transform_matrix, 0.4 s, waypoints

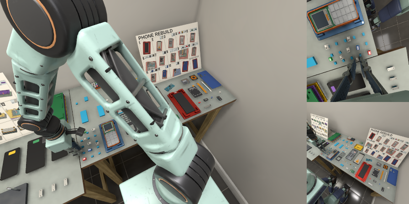R 342 306 25, 1 0 -100, -100 8 -1, 17. Base. Camera -12 101 660, 55 -28 -78, -45 -89 0
matrix: -0.081 -0.997 0.007 0.342 -0.997 0.081 -0.001 0.306 0.001 -0.007 -1.000 0.025; gripper: 0.017
base: 0.000 0.000 0.000

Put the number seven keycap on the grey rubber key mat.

matrix: -0.081 -0.997 0.003 0.343 -0.997 0.081 0.001 0.306 -0.001 -0.003 -1.000 0.023
